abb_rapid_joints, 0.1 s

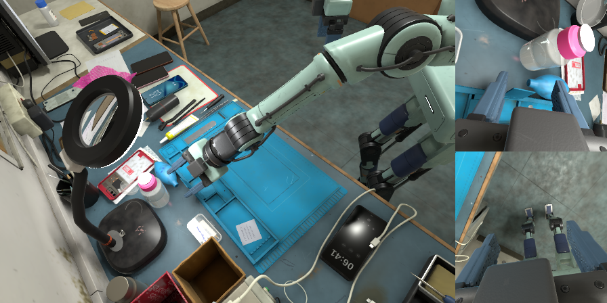R joints -35 30 -2 99 -21 60 44, 363 24 226, 0 0 -100, 0 -100 0, 94. L joints -1 70 -34 51 42 8 12, 711 331 61, 73 18 -66, 61 -61 50, 62. Torso joints 337. Camera 506 630 627, 14 -56 -81, -99 -9 -11
T_ROB_R: MoveAbsJ [-34.9,30.4,-2.1,98.7,-20.8,60.1,44.2], vmax, fine, tool0;
T_ROB_R: g_MoveTo 94.0;
T_ROB_L: MoveAbsJ [-0.8,69.7,-33.6,50.9,42.0,7.9,12.4], vmax, fine, tool0;
T_ROB_L: g_MoveTo 61.8;
Set_torso [337.1];

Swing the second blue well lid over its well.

T_ROB_R: MoveAbsJ [-34.9,30.4,-2.1,98.8,-20.8,60.1,44.2], vmax, fine, tool0;
T_ROB_L: MoveAbsJ [-2.4,65.7,-30.3,58.4,41.3,3.6,10.2], vmax, fine, tool0;
T_ROB_L: g_MoveTo 61.6;
